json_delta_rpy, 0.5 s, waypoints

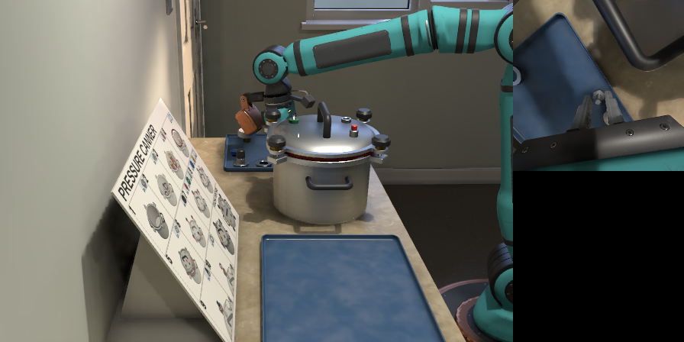R 619 -211 904, -16 7 -99, 42 91 0, 24. Camera 820 1115 1439, -9 -91 -40, -100 9 0

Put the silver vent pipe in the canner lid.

{"arm": {"position": {"x": -0.5, "y": -0.3, "z": -7.4}, "rotation": {"roll": 0.1, "pitch": 0.1, "yaw": 0.0}, "grip": 0.00}}
